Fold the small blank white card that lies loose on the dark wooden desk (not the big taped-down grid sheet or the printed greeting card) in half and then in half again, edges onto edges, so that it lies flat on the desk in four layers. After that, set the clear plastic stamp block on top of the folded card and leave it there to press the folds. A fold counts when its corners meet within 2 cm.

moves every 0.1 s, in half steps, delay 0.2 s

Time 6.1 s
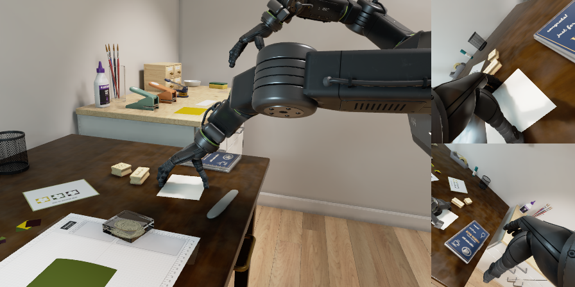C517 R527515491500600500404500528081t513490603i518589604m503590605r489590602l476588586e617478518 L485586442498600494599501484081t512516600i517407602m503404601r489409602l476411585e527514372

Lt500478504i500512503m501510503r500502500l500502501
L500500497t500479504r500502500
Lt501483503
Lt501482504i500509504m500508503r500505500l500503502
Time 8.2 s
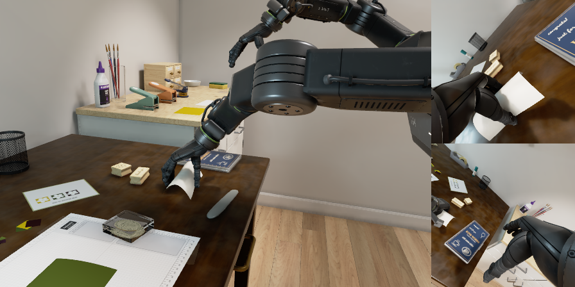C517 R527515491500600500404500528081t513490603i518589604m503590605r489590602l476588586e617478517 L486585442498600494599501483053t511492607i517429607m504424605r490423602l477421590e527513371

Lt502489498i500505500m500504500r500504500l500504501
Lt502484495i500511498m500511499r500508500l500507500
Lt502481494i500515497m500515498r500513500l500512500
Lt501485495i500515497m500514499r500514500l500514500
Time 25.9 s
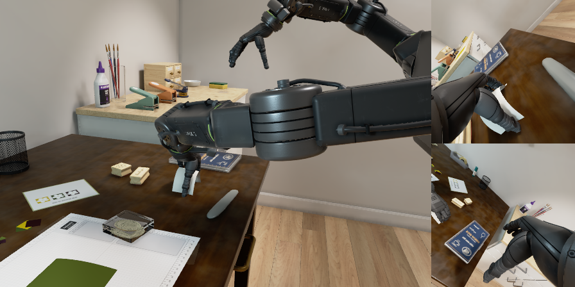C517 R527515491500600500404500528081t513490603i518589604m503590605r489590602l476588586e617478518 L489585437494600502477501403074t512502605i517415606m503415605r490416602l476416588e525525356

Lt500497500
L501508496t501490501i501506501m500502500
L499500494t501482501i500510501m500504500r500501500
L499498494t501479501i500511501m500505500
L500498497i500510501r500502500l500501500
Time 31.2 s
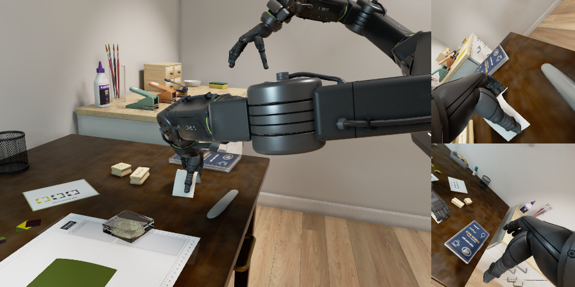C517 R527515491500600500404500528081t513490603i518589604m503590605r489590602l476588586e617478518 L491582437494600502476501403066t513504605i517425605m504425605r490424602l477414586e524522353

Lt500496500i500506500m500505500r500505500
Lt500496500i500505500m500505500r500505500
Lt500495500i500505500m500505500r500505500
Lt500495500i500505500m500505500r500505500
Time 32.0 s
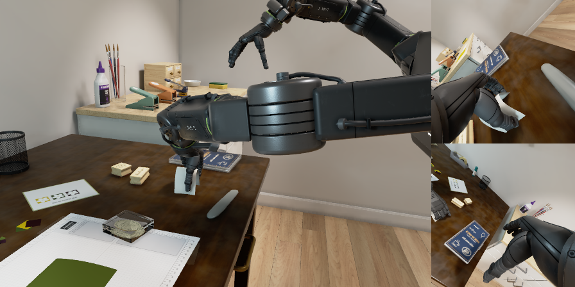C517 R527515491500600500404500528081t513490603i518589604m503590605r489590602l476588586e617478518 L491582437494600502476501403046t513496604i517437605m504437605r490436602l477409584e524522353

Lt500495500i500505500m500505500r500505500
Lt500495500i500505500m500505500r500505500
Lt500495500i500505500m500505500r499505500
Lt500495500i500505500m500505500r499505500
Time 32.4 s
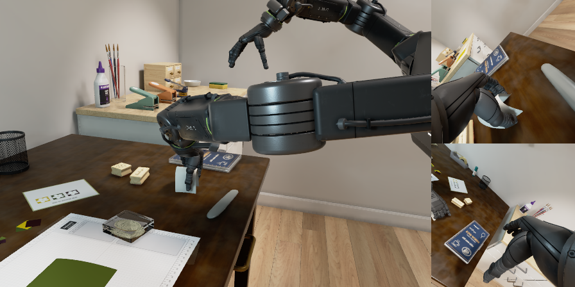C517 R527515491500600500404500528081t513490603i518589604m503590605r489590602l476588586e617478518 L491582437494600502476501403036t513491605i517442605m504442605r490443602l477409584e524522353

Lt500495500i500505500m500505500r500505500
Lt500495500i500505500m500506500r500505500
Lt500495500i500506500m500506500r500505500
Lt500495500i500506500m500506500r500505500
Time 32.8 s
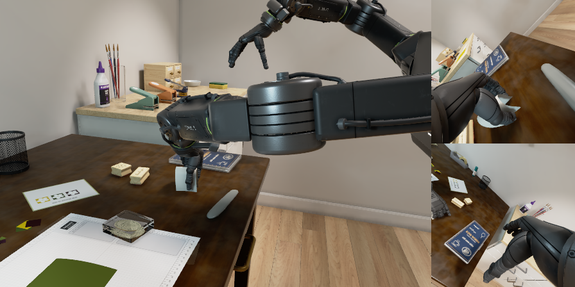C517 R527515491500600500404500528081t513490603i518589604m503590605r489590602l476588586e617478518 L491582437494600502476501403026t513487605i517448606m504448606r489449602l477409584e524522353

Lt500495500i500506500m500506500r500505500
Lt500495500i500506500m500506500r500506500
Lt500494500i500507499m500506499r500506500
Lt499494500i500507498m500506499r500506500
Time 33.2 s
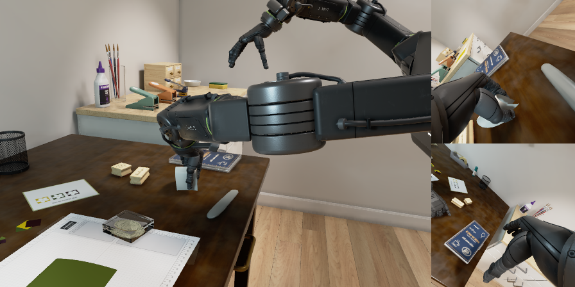C517 R527515491500600500404500528081t513490603i518589604m503590605r489590602l476588586e617478518 L491582437494600502476501403015t513482605i517454606m504455606r489455602l477409584e524522353

Lt499494499m500505499
Lt500494500
Lt500494500
Lt500494500
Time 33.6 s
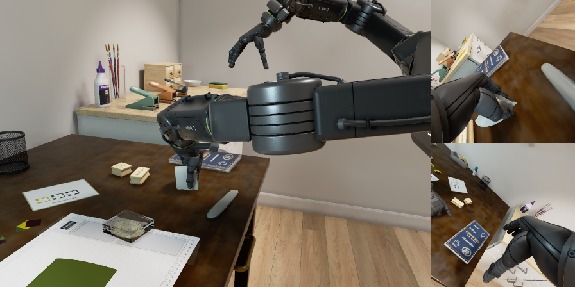C517 R527515491500600500404500528081t513490603i518589604m503590605r489590602l476588586e617478518 L491582437494600502476501403004t512477605i518460605m504461605r489461603l477409584e524522353

Lt500493500
Lt500492499
Lt500491499
Lt500494498i500499500l500502501
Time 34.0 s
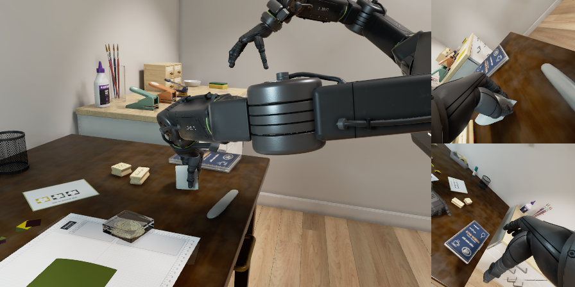C517 R527515491500600500404500528081t513490603i518589604m503590605r489590602l476588586e617478518 L491582437494600502476501403000t512473606i518460605m504461606r489461602l477409584e524522353

Lt501487495i499504498m500504498
Lt502479492i499509496m501506497l500502501
Lt503475490i499512495m501508496l500499500
hold
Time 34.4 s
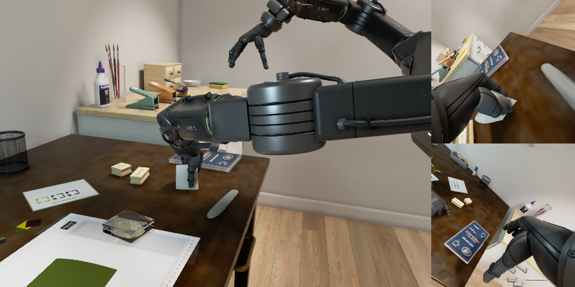C517 R527515491500600500404500528081t513490603i518589604m503590605r489590602l476588586e617478518 L491582437494600502476501403000t512471605i518458605m503461606r489461603l477411585e524522353

hold
Lm499508496l500501501
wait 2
Lt501479492i497507497m498506497r500498500l500502501
Lt500494497i498495500m497493499r499489501l500508504
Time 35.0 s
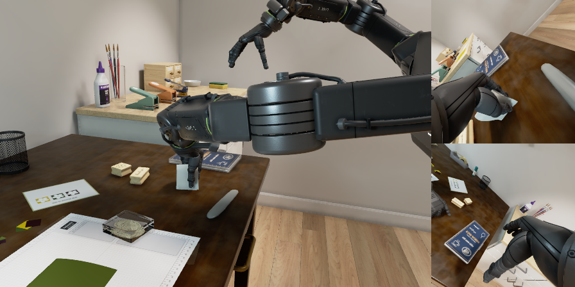C517 R527515491500600500404500528081t513490603i518589604m503590605r489590602l476588586e617478518 L491582437494600502476501403000t513471605i520459605m507460606r489461603l477411585e524522353

Lt499513499i499479501m497478500r499477501l500512505
Lt500520499i500475500m499475500r499474501l500514505
Lt500523500i500476499m499480499r501483499l500510503
Li500487499m500488499r500490499
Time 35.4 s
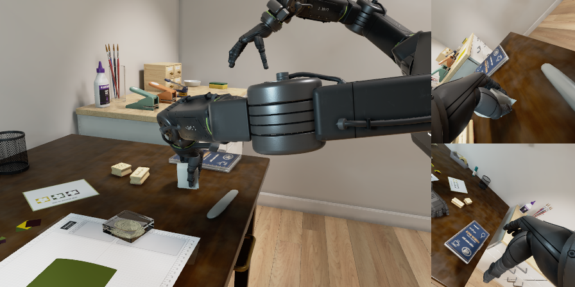C517 R527515491500600500404500528081t513490603i518589604m503590605r489590602l476588586e617478518 L491582437494600502476501403014t513475604i518448606m504447606r488446604l476421590e524522353

Lt500504500i500495500r501495499
hold
Lt500498500i500501500
hold
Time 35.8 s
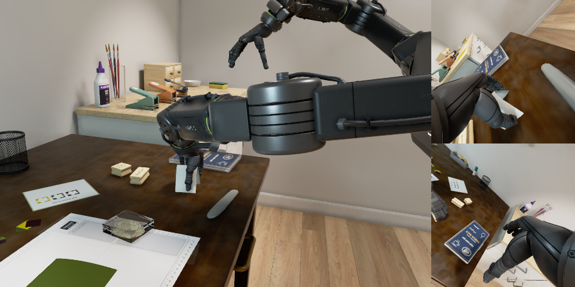C517 R527515491500600500404500528081t513490603i518589604m503590605r489590602l476588586e617478518 L491582437494600502476501403049t513492604i518430605m504431605r489432603l477428592e524522353

L501496498
L501492498
L501486498
L501476498
L501470498
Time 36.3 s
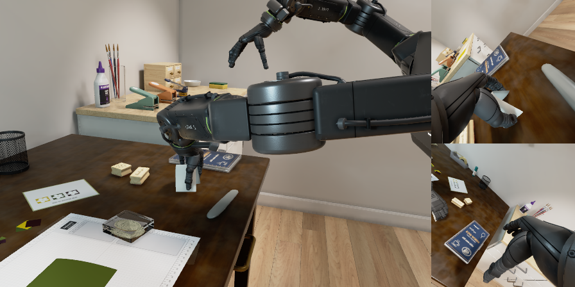C517 R527515491500600500404500528081t513490603i518589604m503590605r489590602l476588586e617478518 L491582437494600502476501403047t513491604i518431605m504431605r489431603l477428592e524522353

L501466498
L502472497
L502482497
hold
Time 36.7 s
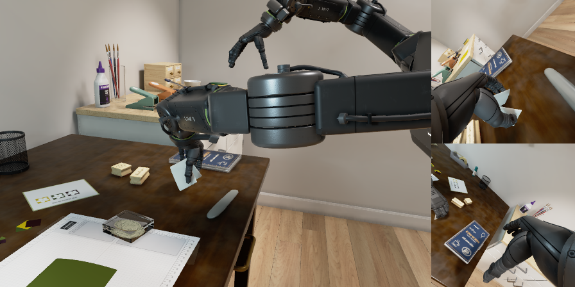C517 R527515491500600500404500528081t513490603i518589604m503590605r489590602l476588586e617478518 L491577437494600502476501403047t513491604i518431605m504431605r489431603l477428592e524520353

hold
hold
L512504497
L523510493
L530518490e498500486
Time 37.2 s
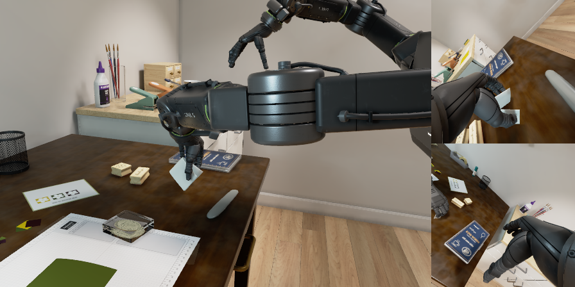C517 R527515491500600500404500528081t513490603i518589604m503590605r489590602l476588586e617478518 L491575437494600502476501403047t513491604i518431605m504431605r489431603l477428592e524519352

L527522491
L523526493
L516526495
L511522496
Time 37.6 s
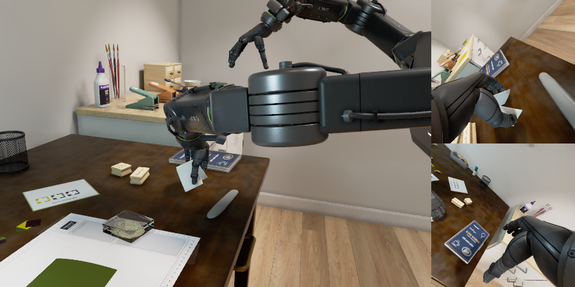C517 R527515491500600500404500528081t513490603i518589604m503590605r489590602l476588586e617478518 L495578436494600502476501403047t513491604i518431605m504431605r489431603l477428592e524519349

L505514496t500502500i500497500m500497500r500497500l500498500
L502508497t500508500i500492500m500492500r500491500l501496499
Lt500513500i500487500m500487500r500486500l501492498
Lt500512500i500489500m500489500l501492498
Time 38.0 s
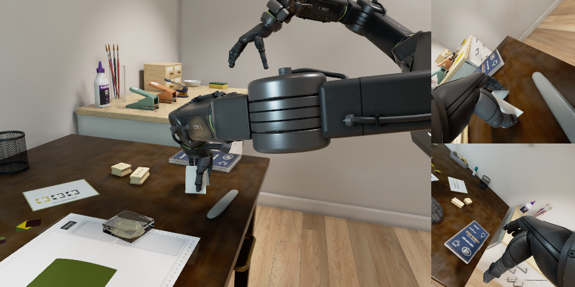C517 R527515491500600500404500528081t513490603i518589604m503590605r489590602l476588586e617478518 L497582436494600502476501403048t513491604i518431605m504430605r489430603l476428592e524520349

Lt500507500
Ll499496498
hold
hold
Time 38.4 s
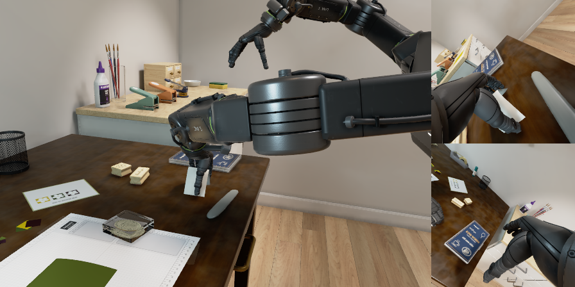C517 R527515491500600500404500528081t513490603i518589604m503590605r489590602l476588586e617478518 L497583435494600502476501403075t513504604i518417605m504417605r489417603l478420590e524521349

L500472497500498500500t500494500i500506500m500506500r500504500l500506502
L498452499500496500500i500505500m500505500l500505502
L498454499i500505500m500505500l500506502
L501474498t500495500i500505500m500505500r500504500l500504500
Lt500495500i500505500m500505500l500503500
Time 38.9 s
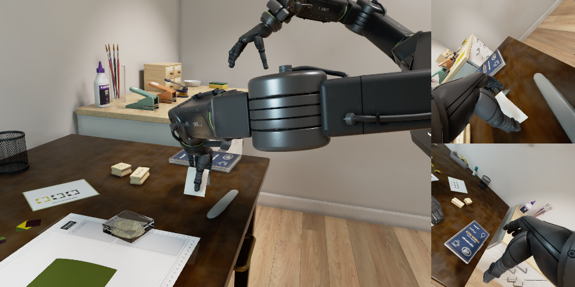C517 R527515491500600500404500528081t513490603i518589604m503590605r489590602l476588586e617478518 L496579435494600502477501403066t513500605i518421605m504421605r489420603l477425592e524519348

Lt500495500i500505500m500505500r500504500l499501499
Lt500495500i500505500m500505500r500504500l499498499
Lt500495500i500505500m500505500r500504500l499497498
Lt500495500i500505500m500505500r500504500l499497498
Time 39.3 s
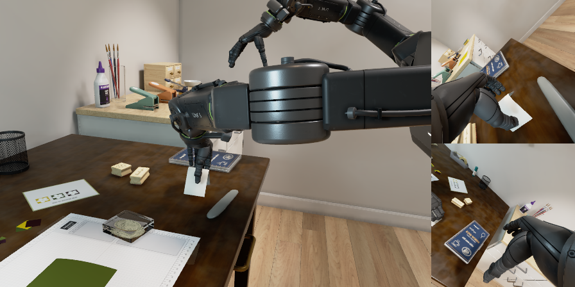C517 R527515491500600500404500528081t513490603i518589604m503590605r489590602l476588586e617478518 L496576435494600502478501403056t513495604i518427605m504427605r489423603l478432593e524517348

Lt500495500i500505500m500505500r500504500l499492498
Lt500495500i500505500m500505500r500505500
Lt500496500i500505500m500505500r500505500
Lt500496500i500505500m500505500r500505500
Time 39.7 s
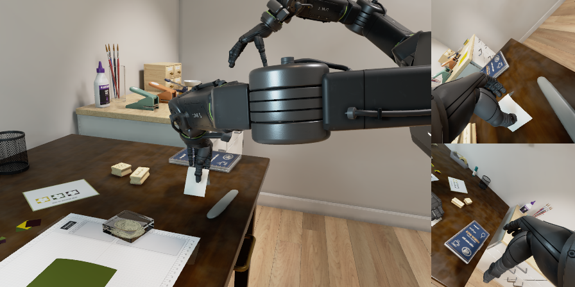C517 R527515491500600500404500528081t513490603i518589604m503590605r489590602l476588586e617478518 L496576435494600502478501403044t513489604i518433605m504432605r489428603l477431593e524517348

Lt500496500i500505500m500505500r500505500
Lt500496500i500505500m500505500r500505500
Lt500496500i500505500m500505500r500506500
Lt500496500i500505500m500505500r500506500
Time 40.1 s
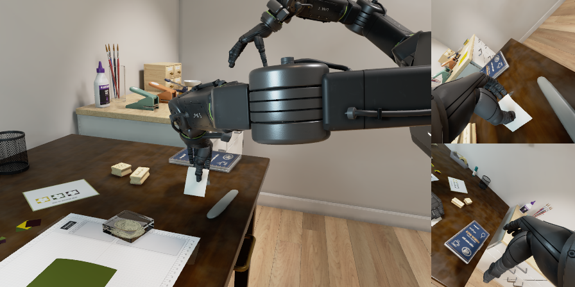C517 R527515491500600500404500528081t513490603i518589604m503590605r489590602l476588586e617478518 L496576435494600502478501403033t513484604i518439605m504439605r489434603l477424592e524517348

Lt500496500i500505500m500505500r500506500
Lt500496500i500506500m500505500r500506500
Lt500496500i500506500m500505500r500506500
Lt500495500i500506500m500506500r500506500
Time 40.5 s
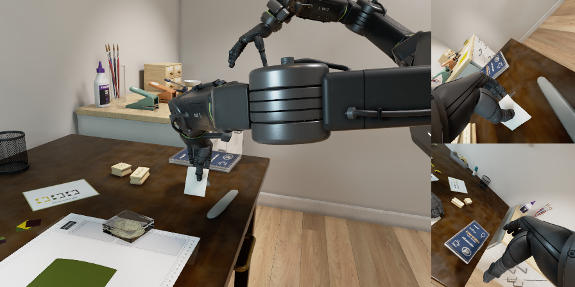C517 R527515491500600500404500528081t513490603i518589604m503590605r489590602l476588586e617478518 L496576435494600502478501403024t513481605i518444606m504444605r489442603l477424592e524517348

Lt500495500i500507500m500506500r500506499
Lt500494499i500507499m500506499r500506499
Lt499493499i500508499m500507499r500506500
Li500508498m500507499r500505500
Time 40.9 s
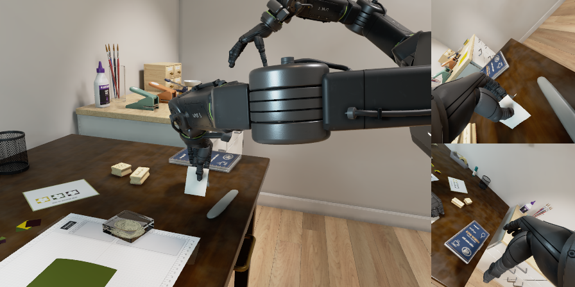C517 R527515491500600500404500528081t513490603i518589604m503590605r489590602l476588586e617478518 L496576435494600502478501403016t513478605i518450606m504450606r490449602l477424592e524517348

Lr500505500
Lt500494499i499506498m500506499r500506500
Lt500493500m500506500r500505500
Lt500498499r500505500
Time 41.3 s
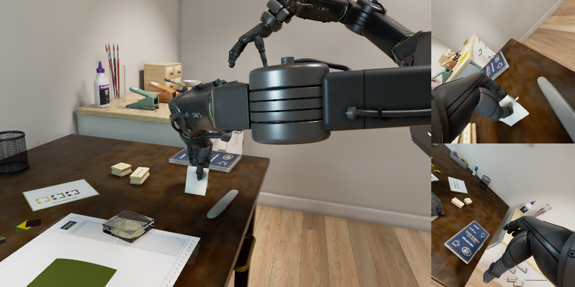C517 R527515491500600500404500528081t513490603i518589604m503590605r489590602l476588586e617478518 L496576435494600502478501403007t513476605i518457605m504456606r490455602l476424592e524517348

Li500503499m500504499
Lt500499499
hold
Lt500493499i500499500
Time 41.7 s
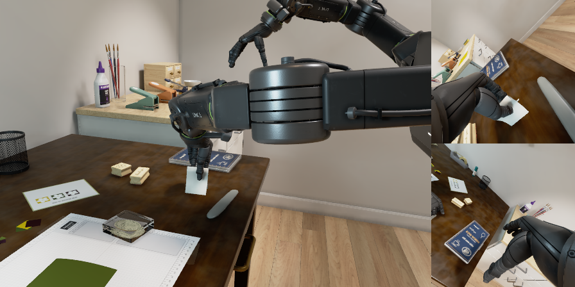C517 R527515491500600500404500528081t513490603i518589604m503590605r489590602l476588586e617478518 L496576435494600502478501403004t512476605i518459605m504460606r489461603l476424592e524517348

Lt501485496i499503499m500504498l500501500
Lt502478493i499508497m501506497
Lt502478492i499510496m501507496
hold
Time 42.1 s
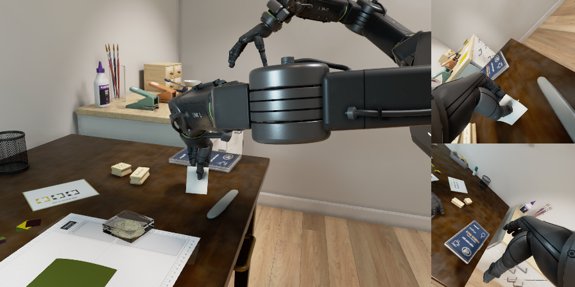C517 R527515491500600500404500528081t513490603i518589604m503590605r489590602l476588586e617478518 L496576435494600502478501403000t513473604i518459605m503461606r489461602l477426592e524517348

hold
Lt502479492i497510495
hold
Li497511495
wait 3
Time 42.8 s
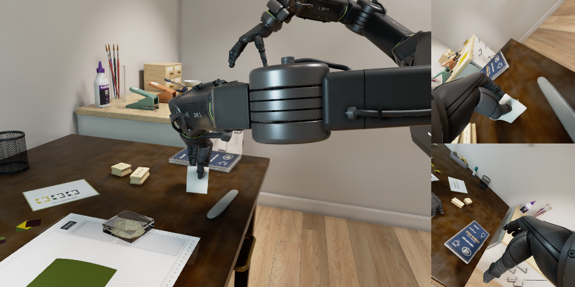C517 R527515491500600500404500528081t513490603i518589604m503590605r489590602l476588586e617478518 L496576435494600502478501403000t513471604i518459605m505461606r490462602l477428593e524517348

Li495509496
L501500498506500499500
L501496496518496496500
L501492496529492492500
L500488497537490491500e507534458
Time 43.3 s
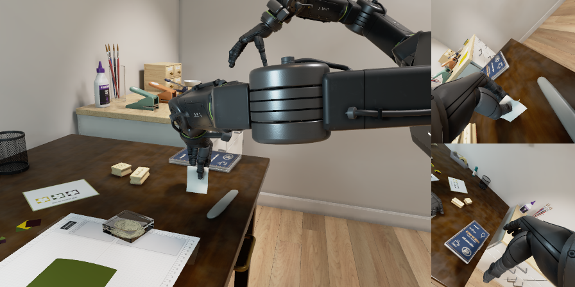C517 R527515491500600500404500528081t513490603i518589604m503590605r489590602l476588586e617478518 L496576436494600503478501403000t513472604i521461604m505460606r489461603l477427592e524517347

L500486500539490492500
L501490506539490492500
L501494508540490491500
L501502508540490491500
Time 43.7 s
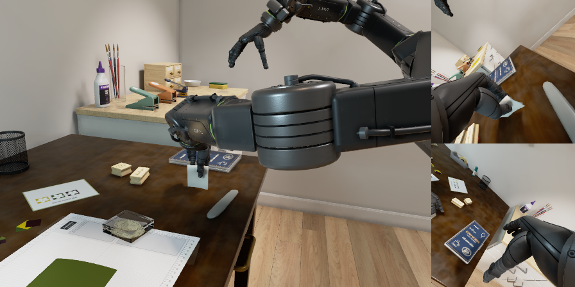C517 R527515491500600500404500528081t513490603i518589604m503590605r489590602l476588586e617478518 L496574436499598521483521404000t513472604i521462604m505460606r489461603l477427592e525522340

L501506508540490491500
L502508507539490492500
L502510501533490493500
L500512487522494494500
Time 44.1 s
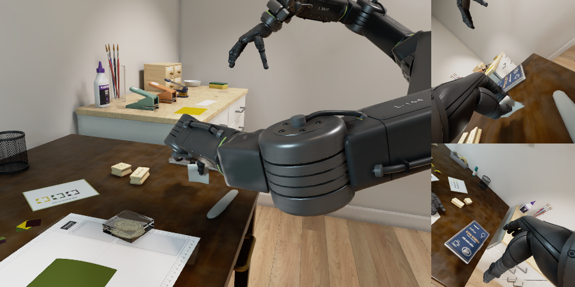C517 R527515491500600500404500528081t513490603i518589604m503590605r489590602l476588586e617478518 L496574439502590544490544411000t513472604i521462604m505460606r489461603l476427592e528533336

L500516474
L500520467
L500522464502500501500
L500522464
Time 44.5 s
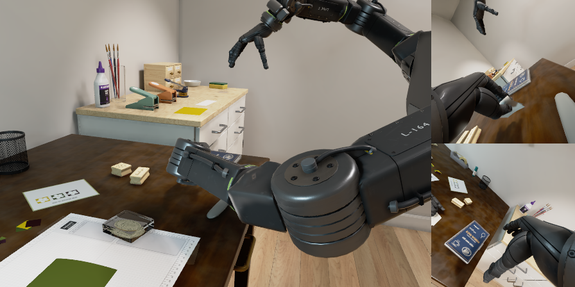C517 R527515491500600500404500528081t513490603i518589604m503590605r489590602l476588586e617478518 L496576438503582557496557418000t513472604i521462604m505460606r489461603l476427592e532543333

L500518470i495507497m499507496l500499500
L502510481t501487496i496501499m498501498r500496500l500506501e503500490
L502504491t501498499i498491501m499490500r500490500l502514500
Lt501503500i500486502m499485501r500487500l502516499
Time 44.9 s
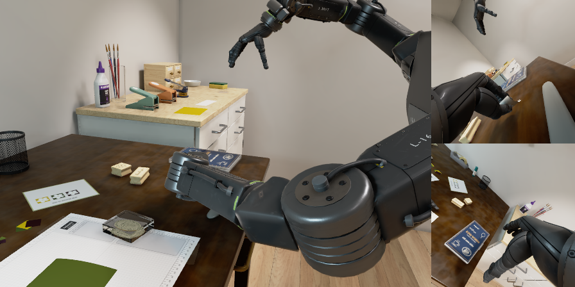C517 R527515491500600500404500528081t513490603i518589604m503590605r489590602l476588586e617478518 L496580432503582557495557418000t512472604i520461604m505460606r489461603l476427592e535545330

Lt501504500i500485501m500487499r500491500l500509499
Li500484499m500493499r500494499l499504500
Li500487497m500499499r500496500l499502500
Li500497498r500498500
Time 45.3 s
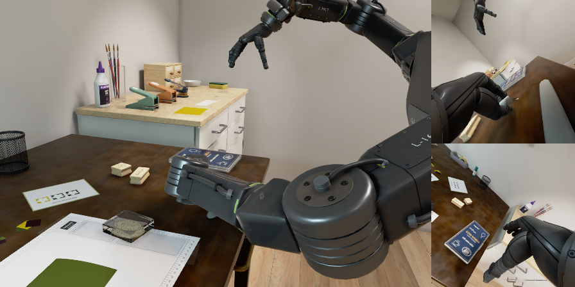C517 R527515491500600500404500528081t513490603i518589604m503590605r489590602l476588586e617478518 L496581431503582557496557418012t513474604i518450607m504448606r489449603l478442592e534545329

L502502497497500500500t500502500i500501500m500498500r500496500l500499499
L501508493490498500500
L502514491480498502500t500504500i500499500m500495500r500495500l500496500
L502510494472498504500
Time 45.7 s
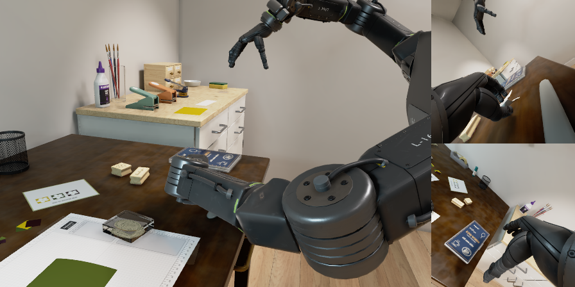C517 R527515491500600500404500528081t513490603i518589604m503590605r489590602l476588586e617478518 L496581431503582557495557418019t513476604i517442605m504446605r489446602l477444592e534545329

L502506497465500506500t500505500i500496500m500496500r500496500l500495500
L502502497461500505500t500505500m500497500r500497500
L502500497461498505500t500508500i500496500m500496500r500496500l500496500
L501500498462498506500t500509501i500498500
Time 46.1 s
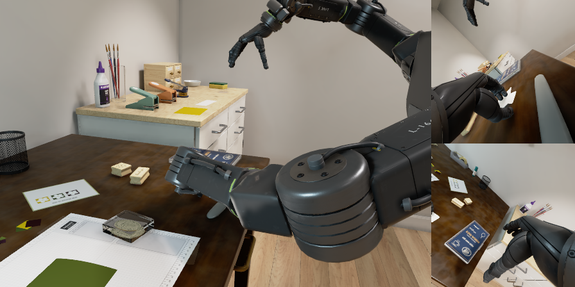C517 R527515491500600500404500528081t513490603i518589604m503590605r489590602l476588586e617478518 L496583430501590544495544410024t513477604i518441605m504441605r489441602l476439592e531538329

L500500500465498506500t500508501e476434534
L502502501468500505500t499507501
L502502501471500505500
L502504501474500505500t499505500
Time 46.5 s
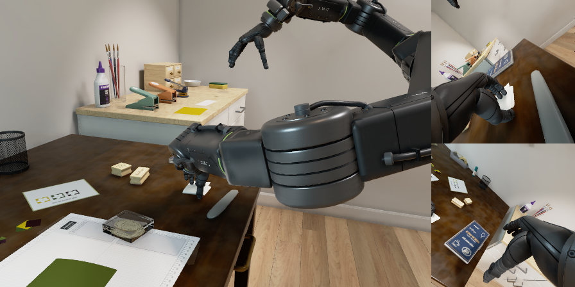C517 R527515491500600500404500528081t513490603i518589604m503590605r489590602l476588586e617478518 L496584429498597523495522403032t513483604i518438605m504437605r489437602l476436592e527527333

L502504501478500503500
L502504501482500504500t500502500
L501504498486500502500
Lt500499500
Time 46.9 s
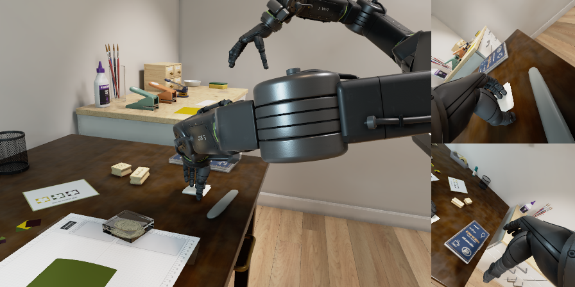C517 R527515491500600500404500528081t513490603i518589604m503590605r489590602l476588586e617478518 L496584429495600506495506400037t512487604i518438605m504437605r489437602l476436592e524519339

Lt500497500m500501500
Lt500496500i500500501
hold
hold
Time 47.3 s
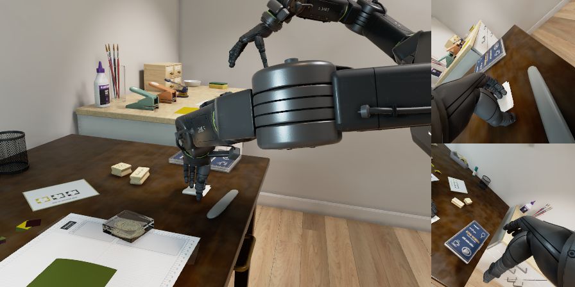C517 R527515491500600500404500528081t513490603i518589604m503590605r489590602l476588586e617478518 L496585429494600500495500400038t512487604i518437605m503437605r489437602l476436592e524517342

L502492497
L502482494
L501466493
L500454490500498500500t500502500i500498500m500497500r500497500l501497500
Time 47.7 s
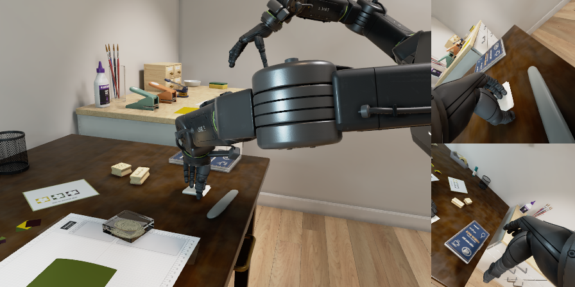C517 R527515491500600500404500528081t513490603i518589604m503590605r489590602l476588586e617478518 L496584429494600500495500400034t512484604i518437606m504437605r489437602l476436592e524517342

L497446485501486498500t500508500i500492499m500492500r500492500l501492500e500458480
L490444477501472498500t500513500i500487499m500486500r500487500l501490500
L478450463501460498500t500517500i500483500m500483500r500484500l500488498
L468456450501458498500t500518499i500483500m500482500r500483500l500488496
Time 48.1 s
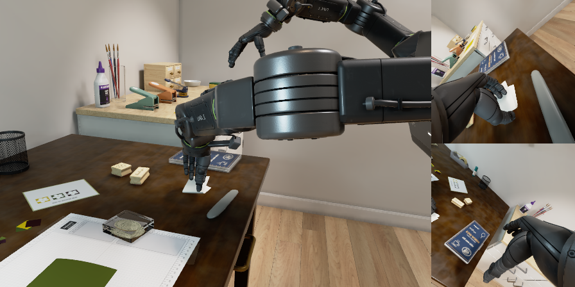C517 R527515491500600500404500528081t513490603i518589604m503590605r489590602l476588586e617478518 L495578427494600500497500400039t512486605i518435606m503435605r489434602l477432592e524513339

L456464436502456497500t501518497i500483497m500482498r500482498l500487494
L451472426502456497500
L446478420501456498500
L444484416501458498500l500497498e514482455
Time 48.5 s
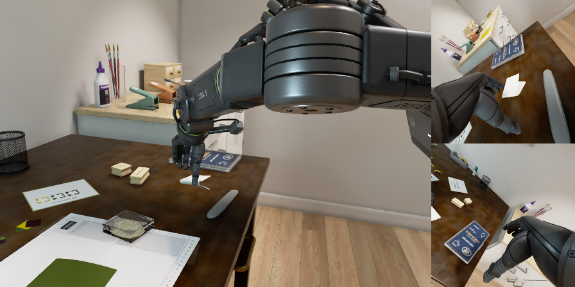C517 R527515491500600500404500528081t513490603i518589604m503590605r489590602l476588586e617478517 L490570420495600500521501402081t512507604i518413605m503413605r489413602l477417588e525504332

L442488415501458498500l499497498e514480463
L443490413500458497500l499497498e513484467
L444492416500456497500l499498498
L445494417500456497500
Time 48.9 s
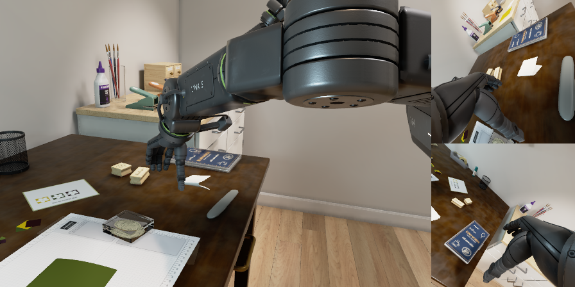C517 R527515491500600500404500528081t513490603i518589604m503590605r489590602l476588586e617478518 L480567406497600500546501411081t513514602i518408603m503407603r489407601l477412585e528501324

L449496422501458498500
L451498426500458500500l500498499
L457500434500456500500l500498499
L463500443500458500500
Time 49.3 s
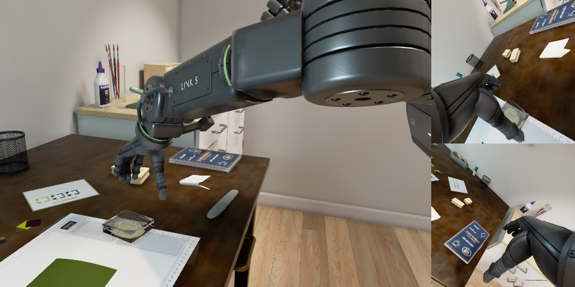C517 R527515491500600500404500528081t513490603i518589604m503590605r489590602l476588586e617478518 L470566391499600500568500427081t513514602i518408603m503407603r489407601l477412585e530500318

L475498463500472500500l500498498
L489498481500486500500
Ll500499499
hold
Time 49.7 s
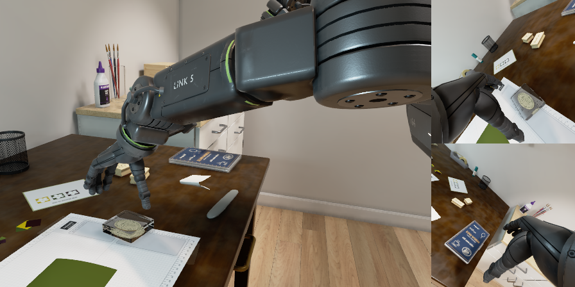C517 R527515491500600500404500528081t513490603i518589604m503590605r489590602l476588586e617478518 L463566381500600500583500445081t513514602i518408603m503407603r489407601l477410584e531499316

hold
Ll499498499
hold
L503498502
Ll500498498
